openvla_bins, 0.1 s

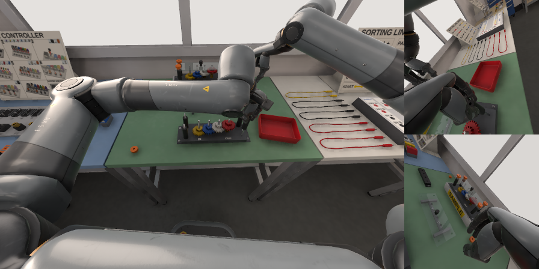R 204 -229 533, 0 63 78, -51 -67 54, 24, tips 17 27 123, 25 67 124, 6 67 125, -13 40 66. L 161 -58 466, 0 62 78, -75 52 -41, 11, tips 16 -33 123, 25 -59 125, 6 -61 124, -14 -43 57. Base. Camera 1250, 0 -62 -78

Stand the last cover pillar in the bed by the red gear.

128 128 128 128 128 128 63 128 128 128 128 128 128 128 128 128 128 128 128 128 134 135 128 128 128 0 128 128 128 128 128 128 128 128 128 128 128 128 128 128 128
